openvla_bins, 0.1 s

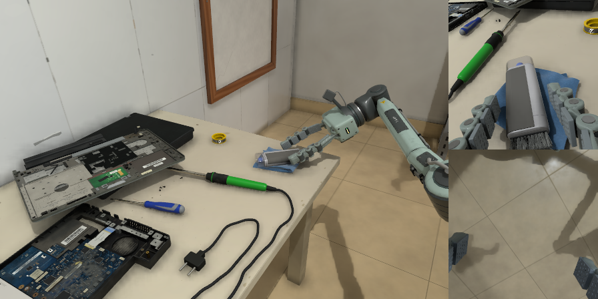R 700 -212 837, 5 86 50, -98 13 -12, 116. L 175 2 828, -85 50 16, -13 -49 86, 59. Camera 465, -5 -86 -50

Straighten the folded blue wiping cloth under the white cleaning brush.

128 128 128 128 128 128 255 129 121 124 129 130 127 131
